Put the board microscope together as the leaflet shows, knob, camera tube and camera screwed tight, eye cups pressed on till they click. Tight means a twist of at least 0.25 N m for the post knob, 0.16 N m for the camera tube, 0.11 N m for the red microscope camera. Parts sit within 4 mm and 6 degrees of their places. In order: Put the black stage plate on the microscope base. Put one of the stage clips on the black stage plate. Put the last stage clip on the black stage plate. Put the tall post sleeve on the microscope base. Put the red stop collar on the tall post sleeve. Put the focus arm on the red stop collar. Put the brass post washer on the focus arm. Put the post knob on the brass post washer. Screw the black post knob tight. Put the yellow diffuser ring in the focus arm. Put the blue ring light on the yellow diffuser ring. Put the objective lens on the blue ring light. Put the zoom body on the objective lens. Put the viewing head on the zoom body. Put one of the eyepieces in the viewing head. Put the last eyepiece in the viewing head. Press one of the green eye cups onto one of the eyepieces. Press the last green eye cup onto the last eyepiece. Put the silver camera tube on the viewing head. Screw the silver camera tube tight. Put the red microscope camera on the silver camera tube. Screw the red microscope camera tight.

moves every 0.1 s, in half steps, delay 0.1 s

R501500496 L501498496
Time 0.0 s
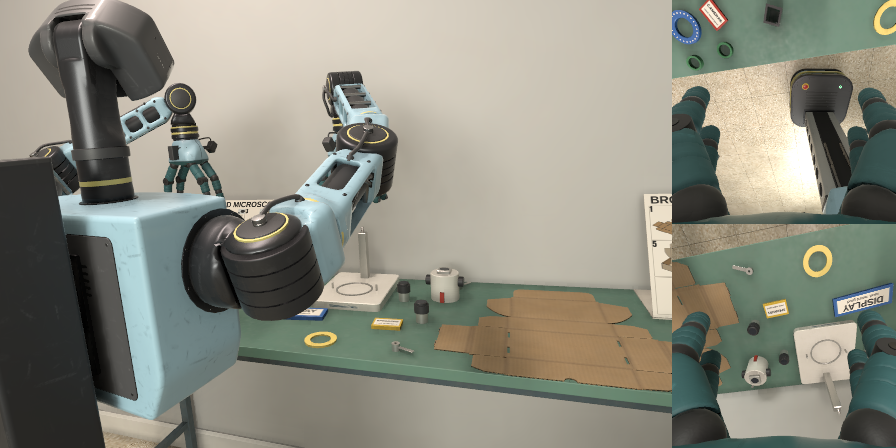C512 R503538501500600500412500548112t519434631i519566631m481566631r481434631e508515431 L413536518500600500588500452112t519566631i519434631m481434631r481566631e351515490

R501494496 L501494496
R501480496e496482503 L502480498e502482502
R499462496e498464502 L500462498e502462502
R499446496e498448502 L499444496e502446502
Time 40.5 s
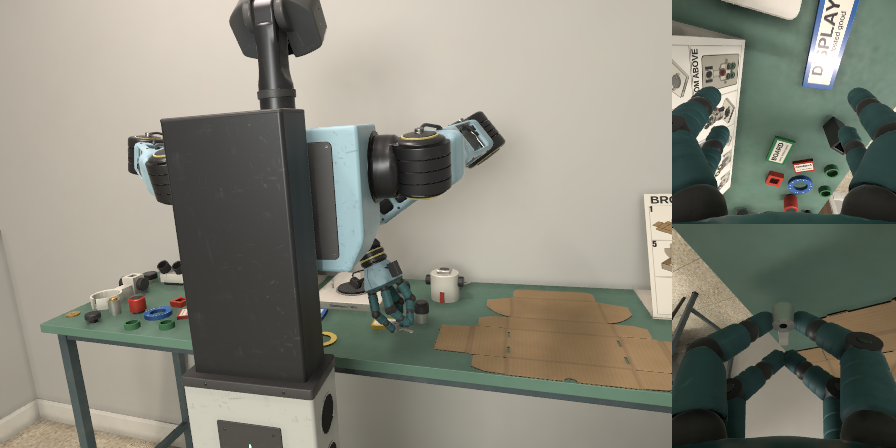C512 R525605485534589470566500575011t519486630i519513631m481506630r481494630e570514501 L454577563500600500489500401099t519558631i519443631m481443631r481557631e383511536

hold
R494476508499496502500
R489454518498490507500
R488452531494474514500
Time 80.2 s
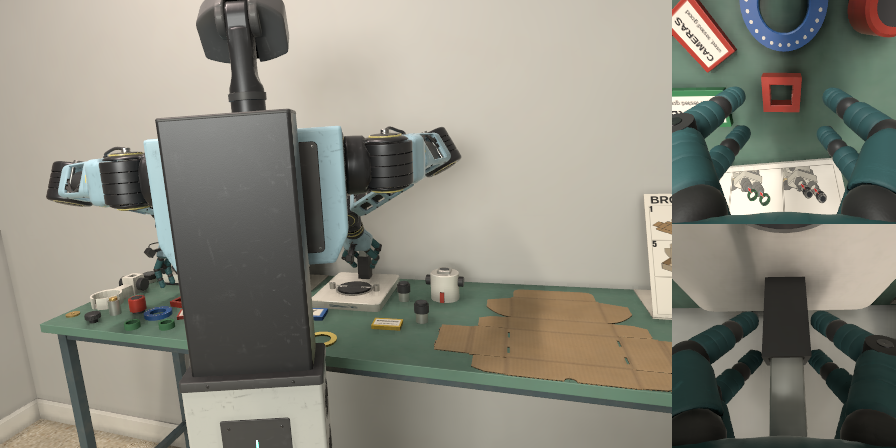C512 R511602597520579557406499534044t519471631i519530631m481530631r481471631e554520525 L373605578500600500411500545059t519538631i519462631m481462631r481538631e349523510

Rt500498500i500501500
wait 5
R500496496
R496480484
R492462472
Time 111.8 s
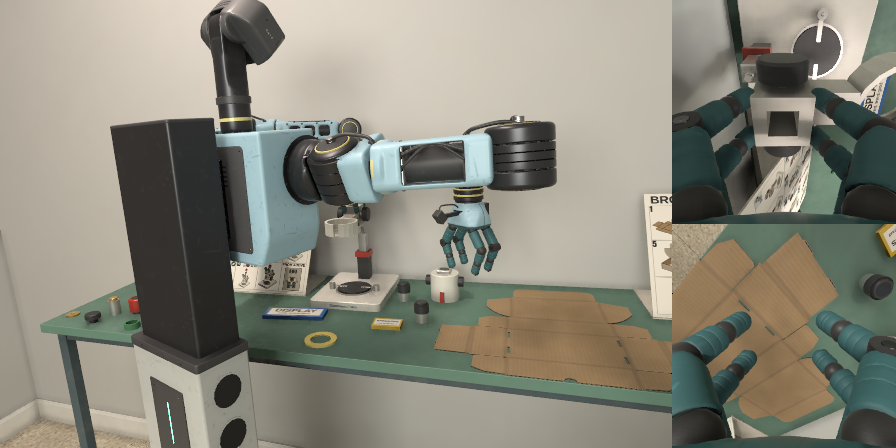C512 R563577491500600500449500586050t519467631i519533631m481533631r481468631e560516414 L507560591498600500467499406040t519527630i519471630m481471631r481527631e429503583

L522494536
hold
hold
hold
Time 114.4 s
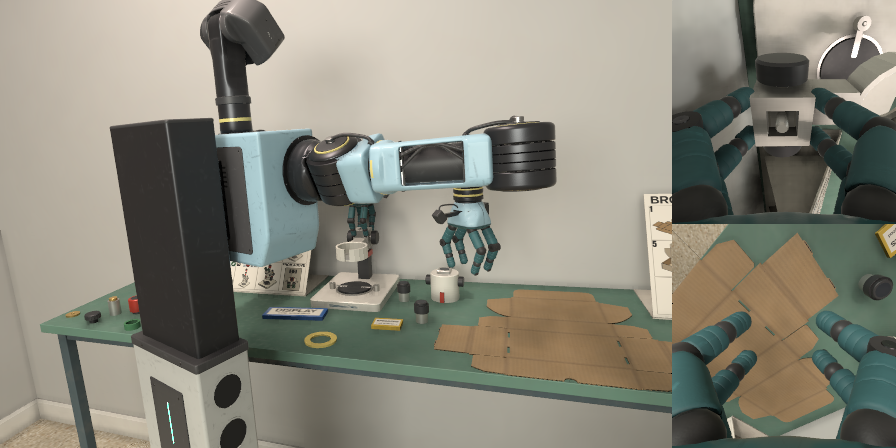C512 R563577491500600500449500586050t519467631i519533631m481533631r481468631e560516414 L511581598499600500466499406040t519527630i519471631m481471631r481527631e438514581

hold
hold
L496502498t500484496i500528491m500528490r500473490
Lt500494499i500510498m500510498r500490498
Lt500501500i500499500m500499500r500501500
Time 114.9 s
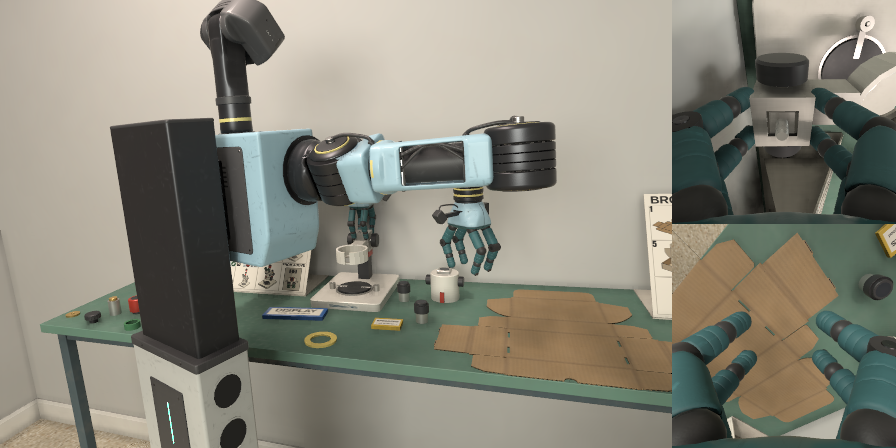C512 R563577491500600500449500586050t519467631i519533631m481533631r481468631e560516414 L511582598499600500466499406040t519527630i519470631m481471631r481527631e438515581

Lt500503500i500497500m500497500r500503500
Lt500505500i500496500m500496500r500505500
Lt500511500i500492500m500492500r500511500
Lt500508501i500491500m500491500r500509501
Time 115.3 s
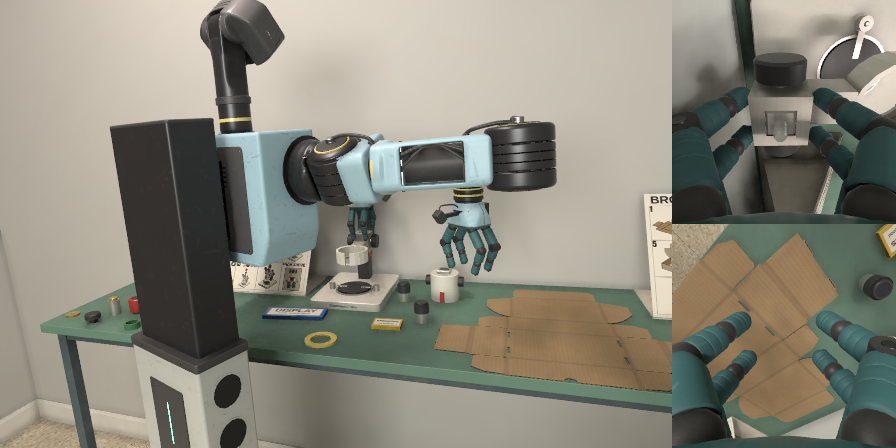C512 R563577491500600500449500586050t519467631i519533631m481533631r481468631e560516414 L511582597499600499466499406046t519530630i519467631m481467631r481530631e438515581

Li500491499m500491499r500506500
Li500492499m500493499
L498496504m500494499
hold
hold
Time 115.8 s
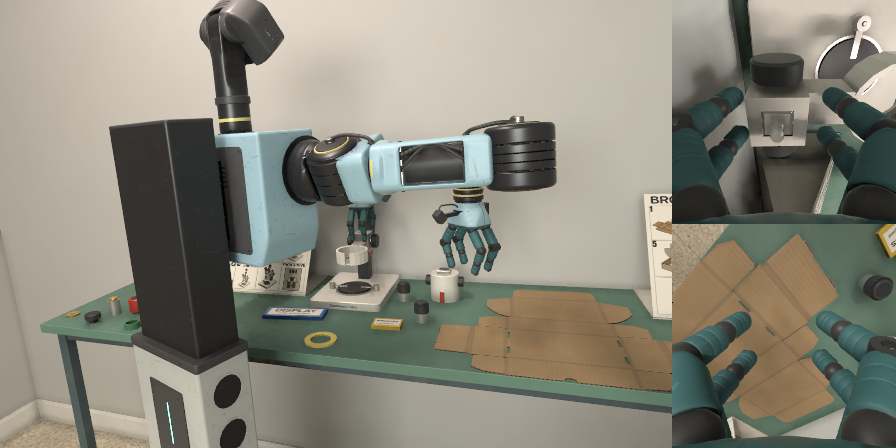C512 R563577490500600500449500586050t519467631i519533631m481533631r481468631e560516414 L511582597498600499466498406061t519538631i519460631m481460631r481538631e438515581

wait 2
L499494506i500496500
L499476506
L499458506
L498444507m500497500
L498444507
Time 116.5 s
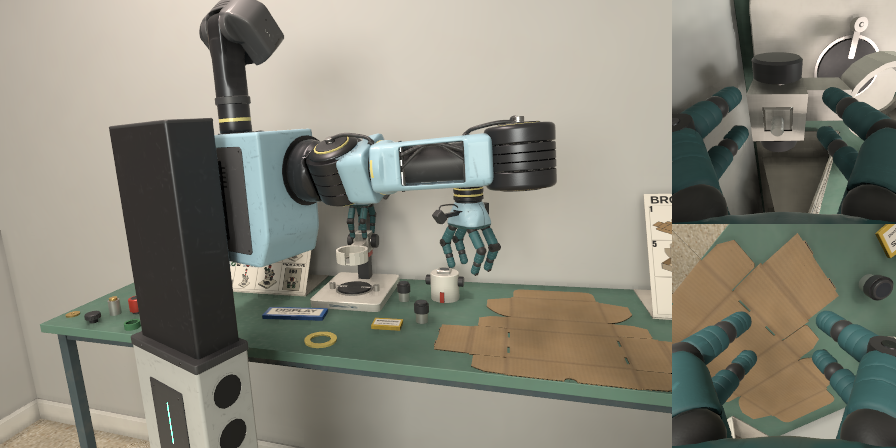C512 R563577490500600500449500586050t519467631i519533631m481533631r481468631e560516414 L511579597499600499466498406063t519538631i519459631m481460631r481538631e438514581

L498460507i500498499
L498478507
Li500498499
hold
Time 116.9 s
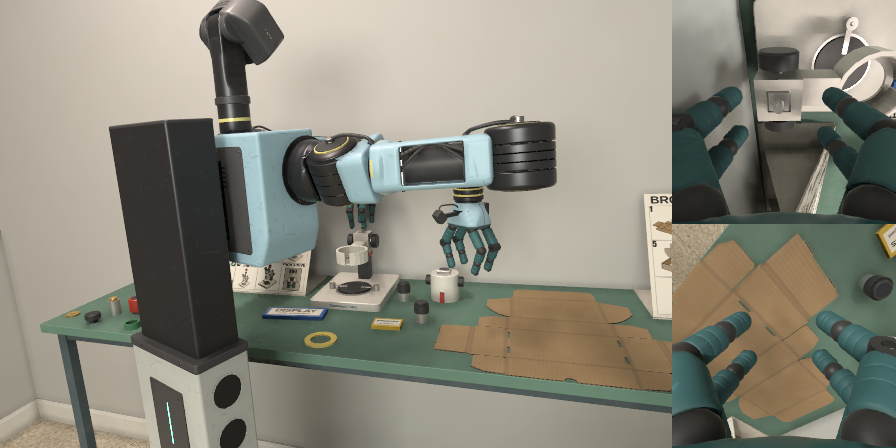C512 R563577490500600500449500586050t519467631i519533631m481533631r481468631e560516414 L511573597499600499466498406061t519538631i519460631m481460631r481538631e437511581

hold
R498480501 L483496488e484488506
R497464500 L463496471m500498499
R497464500 L437498443i500499500m500501499
L420498426i500503500m500503500
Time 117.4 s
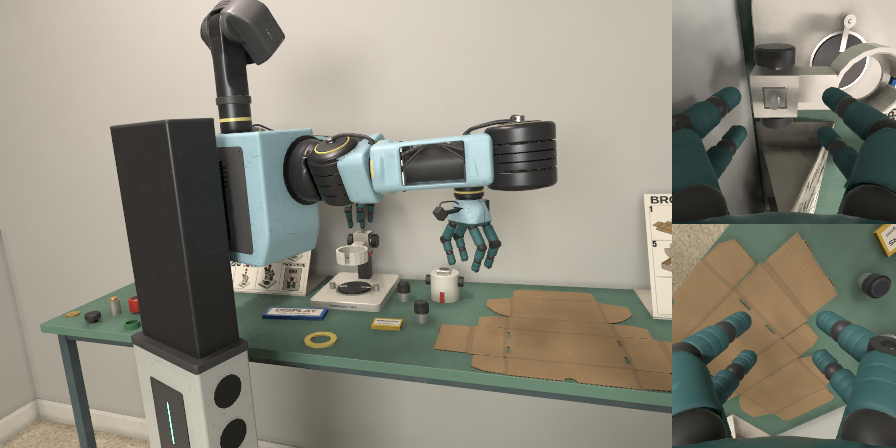C512 R563575491500600500449500586050t519467631i519533631m481533631r481468631e560516414 L509572595499600499466499406063t519538631i519458631m481458631r481538631e434510582

L404498421500498500500i500504500m500503500
L396500428e407486517
L389500444500500500500
L382500460
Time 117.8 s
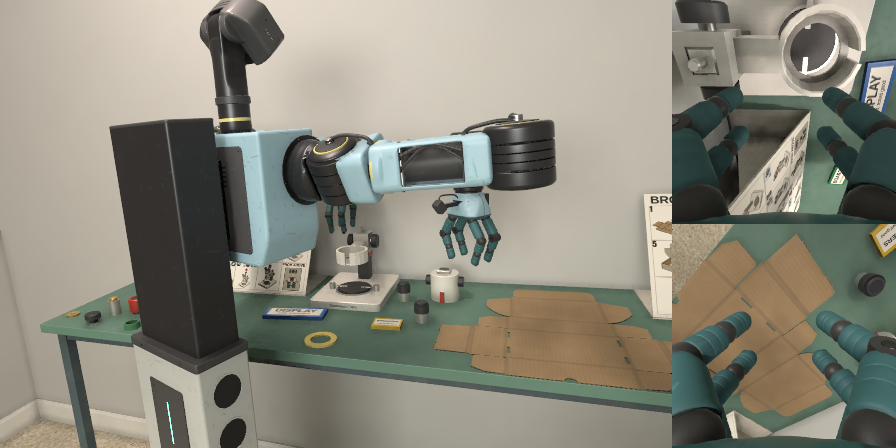C512 R563572490500600500449500586050t519467631i519533631m481533631r481468631e560516414 L494572583500600500467500406061t519538631i519461631m481461631r481538631e418507587

L376500478
L374500495498500501500
L377500511
L383500519498500501500
